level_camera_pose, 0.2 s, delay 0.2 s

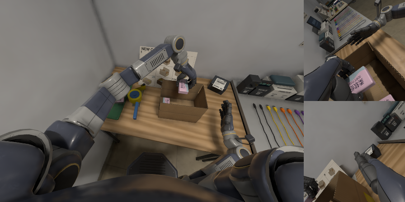R 347 503 284, -64 0 77, 77 0 64, 29, tips 55 104 75, 26 143 96, 5 153 102, -18 145 97, -40 123 85. L 179 433 394, -11 99 -1, -98 -10 16, 46, tips 14 -16 124, 21 -78 125, 4 -78 125, -13 -78 122, -28 -76 109. Base. Head 3 56. Camera 1436, 0 83 56, 100 0 0
R587626321436500577577500564029t500500500i500500500m500500500r500500500l500500500 L545608348489599499402490516046t500500500i500500500m500500500r500500500l500500500 B500500500 E500500

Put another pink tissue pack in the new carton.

Ri500500501 L545625349489599499402490516032t501471493i500515498m500508498r500503500l500501500
